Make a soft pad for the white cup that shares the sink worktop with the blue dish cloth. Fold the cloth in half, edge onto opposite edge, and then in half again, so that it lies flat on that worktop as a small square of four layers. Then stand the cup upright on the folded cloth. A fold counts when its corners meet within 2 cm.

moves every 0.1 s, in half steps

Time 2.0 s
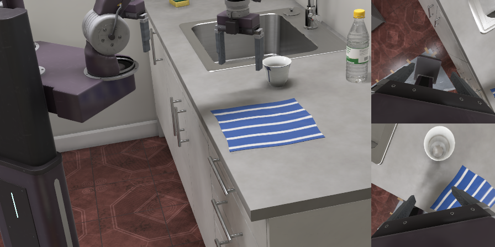C527 R523670664500600500583500444110e474565645 L441666711500600500583500444110e392561694

R506502494500520500500
R516506490500538500492
R525510487500552500484
R530510485501562498500
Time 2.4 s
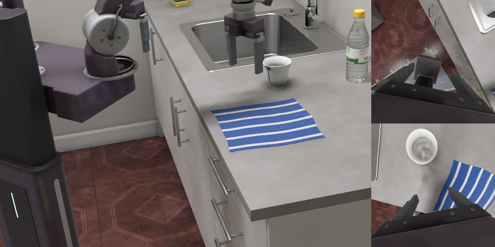C527 R527672662499600500562501422091e477567645 L441666711500600500583500444110e392561694

R530512485501564498492
R530512485500566500500
R530512485500566500492
R531512483499566497500
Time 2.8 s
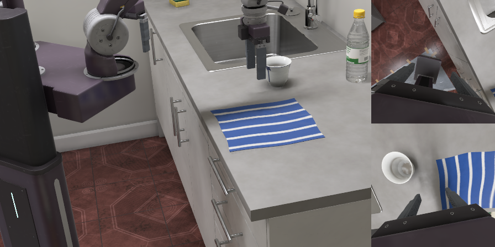C527 R534674659499600500519501402075e483571644 L441666711500600500583500444110e392561694

R531512483499564497491
R530510485501564498500
R530510485501566498492
R532512485501566498500
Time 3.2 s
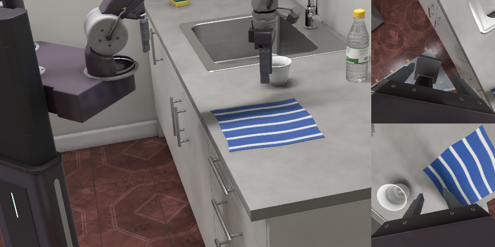C527 R541677656500600500471500404058e488575643 L441666711500600500583500444110e392561694

R532512485500566500492
R531512483500566500500
R531512483499566497492
R530510485499564497500
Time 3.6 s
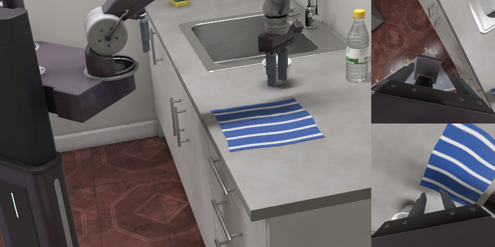C527 R549680652500600500430500429042e493581641 L441666711500600500583500444110e392561694

R530510485501564498491
R530512485501566498500
R528514486501564498495
R525520487501556498500
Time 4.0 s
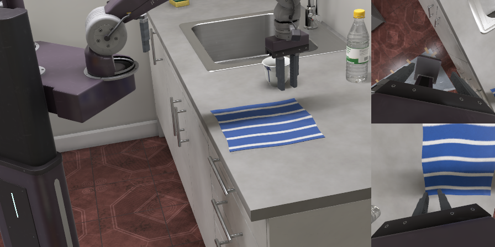C527 R554683650500600500407500463028e497588640 L441666711500600500583500444110e392561694

R520526490501546498500
R513528494501526498500
R506524496
R499514497498502499500
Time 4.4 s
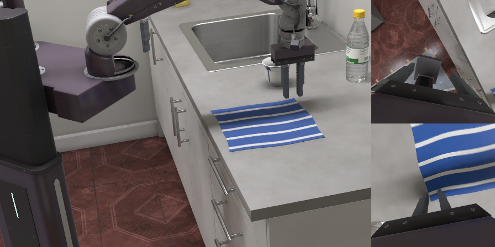C527 R558689648500600500401500484028e500594639 L441666711500600500583500444110e392561694

hold
hold
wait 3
R496496499
R496494499
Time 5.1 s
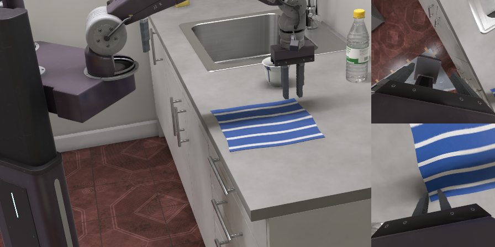C527 R558689648500600500401500484028e500594639 L441666711500600500583500444110e392561694

hold
hold
hold
R497500501
R497506501
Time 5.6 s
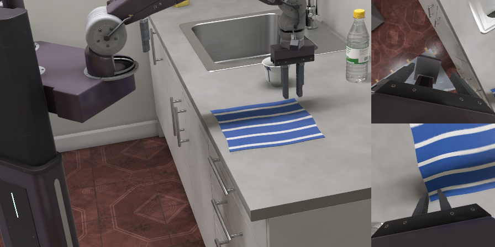C527 R558689648500600500401500484028e500594639 L441666711500600500583500444110e392561694

R497508503
R497508503
R497510503503498499500
R499510502
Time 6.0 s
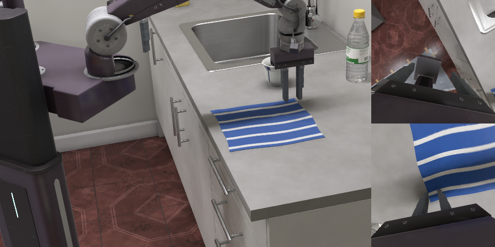C527 R558692649500600501401500483028e501595640 L441666711500600500583500444110e392561694

R499510502500500500500
R497508501
R497508501
R496508499
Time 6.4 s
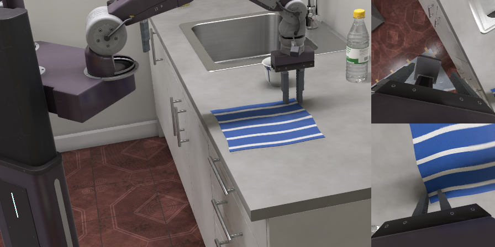C527 R558694649500600500401500483028e501597640 L441666711500600500583500444110e392561694

R496508499
R498508499
R498508499
R498498499
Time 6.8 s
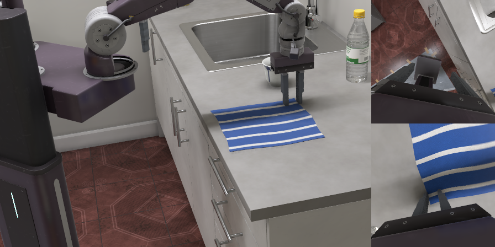C527 R558695649500600500401500483028e502598640 L440666711500600500583500444110e392561694

hold
hold
hold
hold
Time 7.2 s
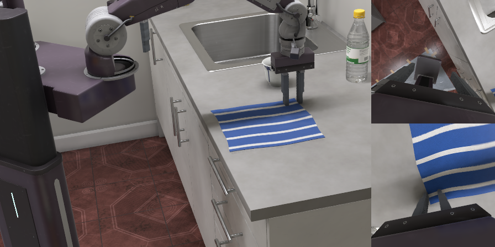C527 R558695649500600500401500483028e502598640 L441666711500600500583500444110e392561694

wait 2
R496500499
R496502501500500500492
R497504501
hold
R496504499500500500492
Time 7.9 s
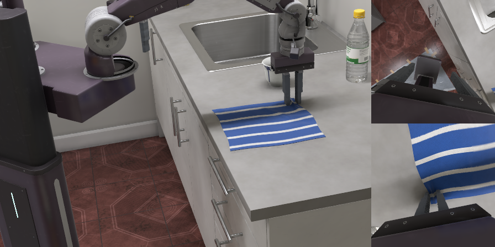C527 R558695649500600500401500483020e502598640 L440666711500600500583500444110e392561694

hold
R496504499500500500495
hold
R498504499500500500497
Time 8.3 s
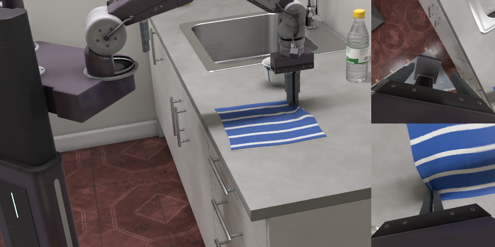C527 R558695649501600500401501483005e502597640 L440666711500600500583500444110e392561694

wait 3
R498504499500500500497
hold
hold
R494490498
